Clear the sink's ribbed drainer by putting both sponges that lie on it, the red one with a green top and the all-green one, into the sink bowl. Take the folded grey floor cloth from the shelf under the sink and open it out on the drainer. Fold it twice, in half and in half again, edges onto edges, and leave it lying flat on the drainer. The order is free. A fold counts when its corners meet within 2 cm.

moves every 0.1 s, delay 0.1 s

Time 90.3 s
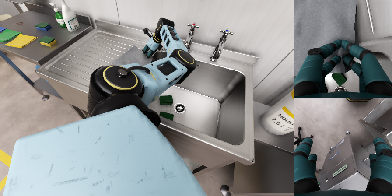C554 R607567205500600500465500594112t519434631i519566631m481566631r481434631e570516138 L500624430461587529561501579000t518502632i519492632m481489631r481508631e524573339

L487501516502496502500
L487500516502496501500
L488500515502496501500
L490500512
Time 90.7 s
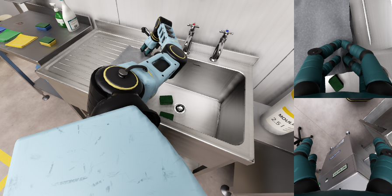C554 R607567205500600500465500594112t519434631i519566631m481566631r481434631e570516138 L496625436457586529557501582000t518502632i519492632m481488631r481508631e516571344

L492500508501498501500
hold
L497499501501499500500
hold
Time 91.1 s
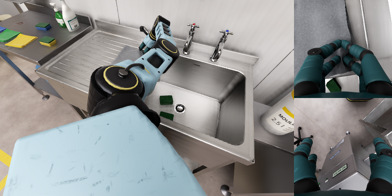C554 R607567205500600500465500594112t519434631i519566631m481566631r481434631e570516138 L493625439456585529555501584000t518502632i519492632m481488631r481508631e512570347

hold
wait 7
Lt501490494i500518490m500516492r500485492
Lt501504498i500503496m500504497r500498497
Lt500516499i500490498m500493499r500511499
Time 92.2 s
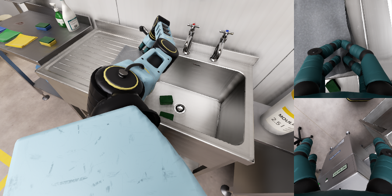C554 R607567205500600500465500594112t519434631i519566631m481566631r481434631e570516138 L493625439456585529555500584000t518503632i519492632m481488631r481508631e512570347

Lt500518500i500486500m500490500r500513500
Li500487501m500489501r500513501
Lm500493500r500507500
Lm500497500r500503500
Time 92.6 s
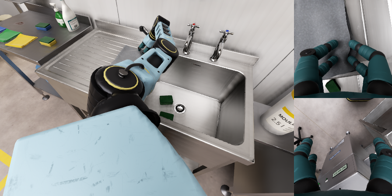C554 R607567205500600500465500594112t519434631i519566631m481566631r481434631e570516138 L493625439456585529555500584024t519521631i519480631m481479631r481521631e512570347

Lt500500499i500499500m500501500r500499500
L499496498t500499500
L499492497t500498500i500503500
L498485495t500498500i500505499m500503500r500497500
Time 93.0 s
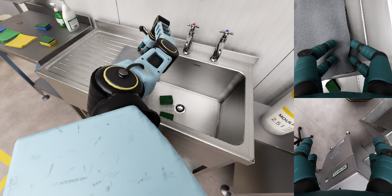C554 R607567205500600500465500594112t519434631i519566631m481566631r481434631e570516138 L493624439456585529555500584025t519521631i519479631m481479631r481521631e513570347

L497479494i500502500m500501500r500499500
L496477494t500497499i500505498m500505499r500495499
L496479494t500499500i500500501m500501500r500499500
L497485496t500497500i500506499m500505499r500495499
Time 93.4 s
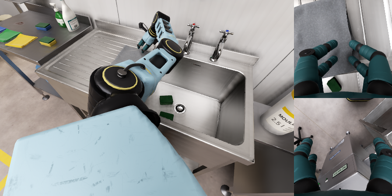C554 R607567205500600500465500594112t519434631i519566631m481566631r481434631e570516138 L492618437456585529555500584018t519518630i519483630m481482630r481518631e517569345

Lt500500501i500498501m500499501r500500501
Li500498500
Lt500501500
Lm500499500
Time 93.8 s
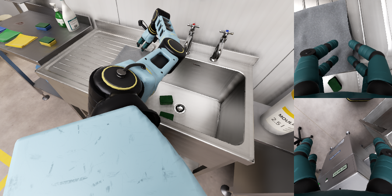C554 R607567205500600500465500594112t519434631i519566631m481566631r481434631e570516138 L492616437456585529555500584020t519518631i519482631m481482631r481518631e517568344

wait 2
L500500499
L500503499
L501505499500500501500
L501506499501499501500
L502506500
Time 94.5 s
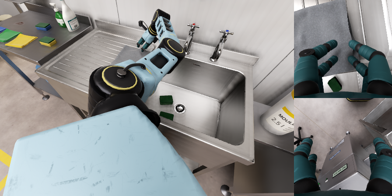C554 R607567205500600500465500594112t519434631i519566631m481566631r481434631e570516138 L492618437455585529554500584020t519518631i519482631m481482631r481518631e517569345

L502506500501499501500
L502506500
L502507500
L502507500501499501500
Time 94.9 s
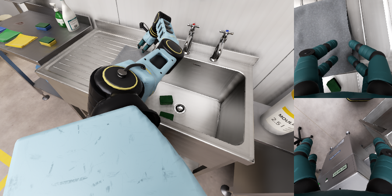C554 R607567205500600500465500594112t519434631i519566631m481566631r481434631e570516138 L493620438454584529554500584020t519518631i519482631m481482631r481518631e516570345

L502507500
L501506499
L501506499
L500506499
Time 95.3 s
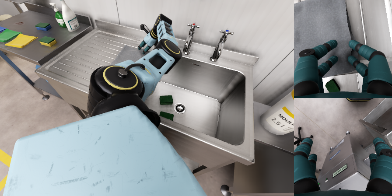C554 R607567205500600500465500594112t519434631i519566631m481566631r481434631e570516138 L494623438453583529553500585020t519518631i519482631m481482631r481518631e514570346

L500506499
L500507499500500501500
L500507499
L500506498
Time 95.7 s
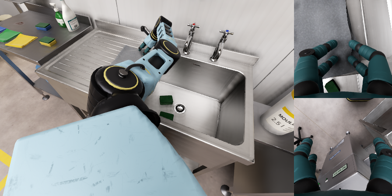C554 R607567205500600500465500594112t519434631i519566631m481566631r481434631e570516138 L494625438452583529553500585020t519518631i519482631m481482631r481518631e513571346

L499506498
L499506498
L499499499r500500499
hold
